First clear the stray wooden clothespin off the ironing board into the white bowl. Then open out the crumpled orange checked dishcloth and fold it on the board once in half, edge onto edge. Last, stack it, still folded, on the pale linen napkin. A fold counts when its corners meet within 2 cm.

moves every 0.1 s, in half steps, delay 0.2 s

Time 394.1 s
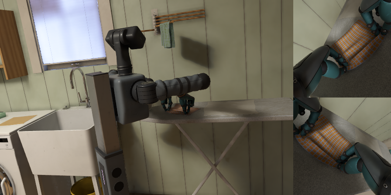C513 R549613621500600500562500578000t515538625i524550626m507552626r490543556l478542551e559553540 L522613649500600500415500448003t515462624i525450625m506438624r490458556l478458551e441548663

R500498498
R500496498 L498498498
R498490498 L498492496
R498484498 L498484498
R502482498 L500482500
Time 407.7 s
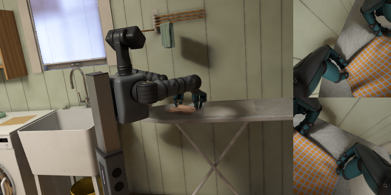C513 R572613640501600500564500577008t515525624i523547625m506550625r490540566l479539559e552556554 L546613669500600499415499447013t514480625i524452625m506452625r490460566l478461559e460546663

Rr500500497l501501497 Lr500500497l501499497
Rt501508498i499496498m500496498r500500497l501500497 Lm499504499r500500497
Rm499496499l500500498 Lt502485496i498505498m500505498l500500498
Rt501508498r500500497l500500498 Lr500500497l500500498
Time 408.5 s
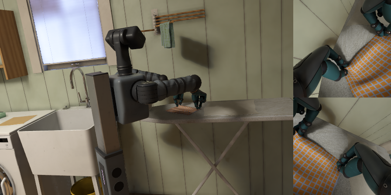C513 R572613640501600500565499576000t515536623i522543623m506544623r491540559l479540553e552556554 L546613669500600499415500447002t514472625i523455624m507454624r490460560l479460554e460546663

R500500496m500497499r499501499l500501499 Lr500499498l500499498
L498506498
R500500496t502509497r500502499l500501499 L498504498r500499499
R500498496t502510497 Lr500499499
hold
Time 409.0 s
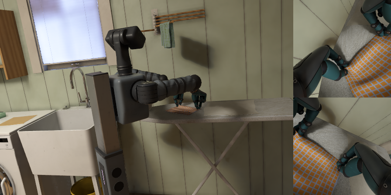C513 R572613640500600500565499576000t515536623i522543623m506543624r490541557l479541551e552556554 L546613669500600499415500447001t514471625i523455624m507454625r490458556l478458551e460546663

L496502498
R500496496
hold
hold
R498496498 L498500498
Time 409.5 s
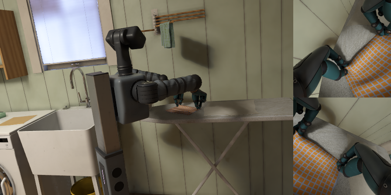C513 R572613640501600500565500576000t515536623i522543623m506543624r490543556l478542550e552556554 L546613669500600499415500447001t514470625i523455624m507454625r490457556l478458551e460546663

R498490498 L498492498
R498482496 L496484496
R494476492 L494476494
R492472490 L494472490
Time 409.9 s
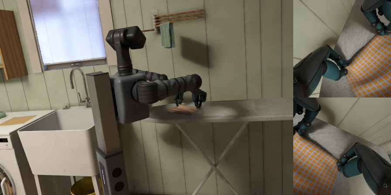C513 R572612640501600500565500576000t515536623i522543623m506543624r490543556l478542550e552555554 L546612669500600499415500447000t514470625i523455624m507454625r490457556l478458551e459546663

R492472490 L494472490
R496482492 L496482494e502488498
Ri500501500m500501498 L498494496
hold
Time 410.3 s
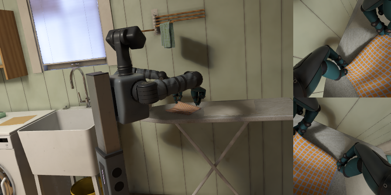C513 R571606639501600500565499576000t515536623i522543623m506543624r490543556l478542550e553552552 L544606668500600500415500447000t514470625i523455624m507454625r490457556l478458551e457544663

Rt501508498i500501500m500501499
R498498496t501500500i501504501m500503501
Rt500499500i501504501r500500501l500500502 L498498496
Rm500502501r500499503l500499503
hold
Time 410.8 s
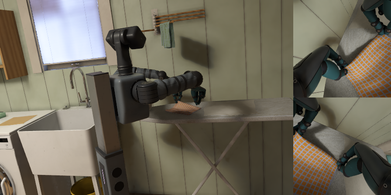C513 R571606639501600500565500576000t515537623i522545624m506546623r490543556l478542550e553551552 L544606668500600499415500447000t514470625i523455624m507454625r490457556l478458551e457543663

Rt501503499i500502500r500499503l501499502
Rt501508498i500500499m499497499r500500501
Rt502510497i500499499m499496498r500500499l500500499
Rt501501500i501503501m500501500r500501497l500501498
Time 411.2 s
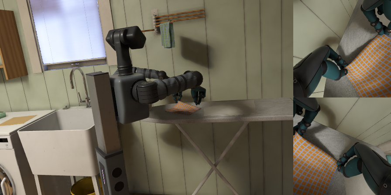C513 R571606639501600500565500576000t515536623i522545624m506548624r490542560l478540554e553551552 L544606668500600499415500447000t514470625i523455624m507454625r490457556l478458551e457543663

Rr500500498l500501499
Rr500500501l501500501
hold
Rr500500502l500499502
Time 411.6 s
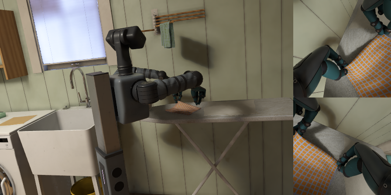C513 R571606639501600500565500576000t514536623i522546624m506548624r490542558l478541552e553551552 L544606668500600499415500447000t514470625i523455624m507454625r490457556l478458551e457543663

hold
Ri501505502l500500501
Rt501496500i502509502m500506501r500499502l501500501
R496498498t501488501i503519502m501518502r500500502l500500502
R494498498500502500500t500483501i501524501m500520501r499501503
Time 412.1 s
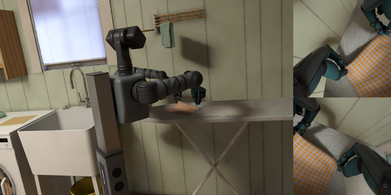C513 R571606639501600500565500576000t515536623i523548625m506549624r490542560l478540555e553551552 L544606668500600499415500447000t514470625i523455624m507454625r490457556l478458551e457543663

Rm500520501r499500503l500500502
R496498498500502500500i499513499m500511500
R496496498t500497500m500506500l500500502
R494496498500502500500r500499501
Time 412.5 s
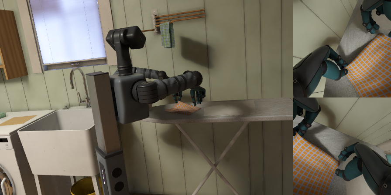C513 R571605639500600500566500575037t515520624i524572626m506572626r490542564l478540557e553551552 L544606668500600499415500447001t514470625i523455624m507454625r490457556l478458551e457543663

R494496498
R496498498502502500500r500499501l501499501
R498498498r500499501
hold
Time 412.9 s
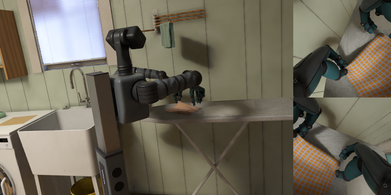C513 R570605640500600500567500575042t515518624i524575626m506575626r490541565l478540559e552551553 L544606668500600499415500447001t514470625i523455624m507454625r490457556l478458551e457543663

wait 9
R498508498
R496518500
R496528502
R498530502
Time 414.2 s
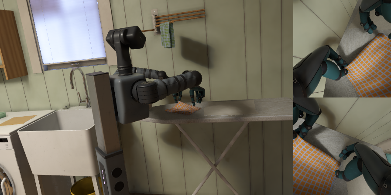C513 R570606640500600501567499574042t515518624i524575626m506576626r490540566l479539559e552551553 L544606668500600499415500447001t514470625i523455624m507454625r490457556l478458551e457543663

R498526500
R498520498
R498514496
R498508496t500503500i500496500m500497500
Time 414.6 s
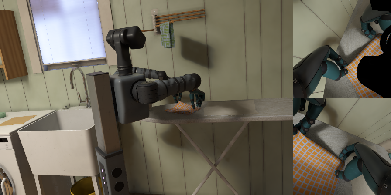C513 R569612641500600501567499574042t515518624i524575626m506576626r490540566l479539559e551554555 L544606668500600499415500447001t514470625i523455624m507454625r490457556l478458551e457543663

R498508494t500505500i500493499m500494499
Rm500494500
R498508494i500494500m500495500
R498508494t501504500m500495500
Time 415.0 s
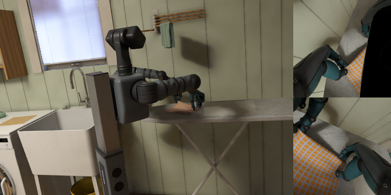C513 R569613641500600501567499574038t514519624i524572626m506573625r490540566l479539559e551555555 L544606668500600499415500447001t514470625i523455624m507454625r490457556l478458551e457543663

R498508492t501505500i500495500m500495500
Ri500493500m500495500
R498508492t501505500m500495500
R498508492t501505500i499493500m500495500
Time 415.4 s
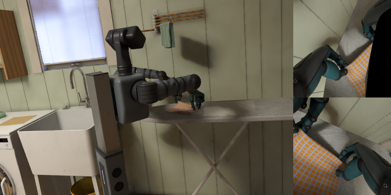C513 R568613641500600501567500574030t514521624i524567626m506566625r490540566l479539559e551555555 L544606668500600499415500447001t514470625i523455624m507454625r490457556l478458551e457543663

R498508492t501505500i500493499m500495500
Rt501506500i500493500m500495500
Rt500506500i500494500m500494500
R498508494t500502500i500494500m500494500
